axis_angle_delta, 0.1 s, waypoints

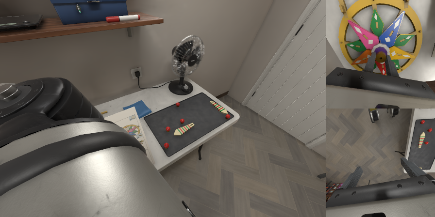R 384 -120 1201, 0 0 -100, 0 100 0, 110. L -71 686 817, 0 0 -100, -56 -83 0, 28. Base. Head 49 46. Camera 93 61 1333, 46 52 -72, 75 -66 0

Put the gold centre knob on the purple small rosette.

right position: 0.0 0.0 0.0
left position: 0.0 0.0 -0.2; rotation: 0.00 0.00 -1.00 17.3; gripper: 0.0
base: -0.1 0.0 0.0
head: -0.1 0.0
